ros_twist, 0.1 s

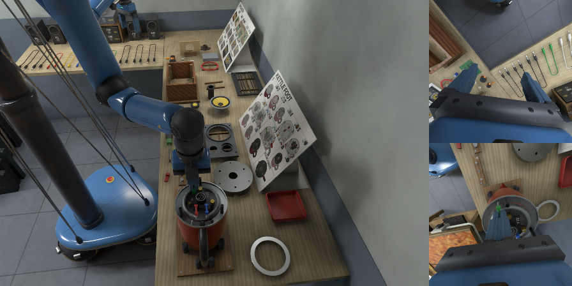R 115 -665 223, 0 0 -100, 77 -63 0, 3. L 520 309 270, 0 0 -100, -16 99 0, 94. Base. Camera -160 -1035 841, 49 51 -70, 72 -69 0

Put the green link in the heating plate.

right_twist: {linear: {x: 0.005, y: 0.004, z: -0.016}, angular: {x: 0.00, y: 0.00, z: 0.00}}
right_gripper: {position: 0.000}
left_twist: {linear: {x: 0.000, y: 0.000, z: 0.000}, angular: {x: 0.00, y: 0.00, z: 0.00}}
left_gripper: {position: 0.094}
cmd_vel: {linear: {x: 0.000, y: 0.000}, angular: {z: 0.00}}
